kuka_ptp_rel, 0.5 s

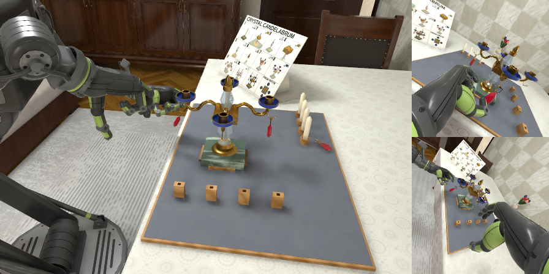R joints 73 101 -56 119 117 -59 -21, 372 -363 305, 14 11 -98, 77 61 18, 70, tips 15 4 124, 24 89 125, 6 89 125, -10 40 66, -21 39 60. L joints 15 22 -45 117 -13 -44 111, 483 -24 137, 41 -83 -38, -91 -41 -10, 26, tips 16 -18 106, 16 -75 107, 6 -43 74, -10 -41 64, -21 -40 58. Torso joints 399. Base. Camera 440 -911 616, 13 83 -54, 99 -15 1

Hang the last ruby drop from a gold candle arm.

R: PTP_REL {A1 0.04, A2 0.02, A3 0.02, A4 -0.17, A5 0.15, A6 -0.12, A7 -0.16}
L: PTP_REL {A1 6.09, A2 17.81, A3 -0.47, A4 11.14, A5 16.03, A6 -2.90, A7 -7.58}
L: GRIP(26.3)
L: SET_ring({ring_x 0.0, ring_y 0.8, ring_z 1.1})
L: SET_little({little_x 0.5, little_y 1.1, little_z 1.4})
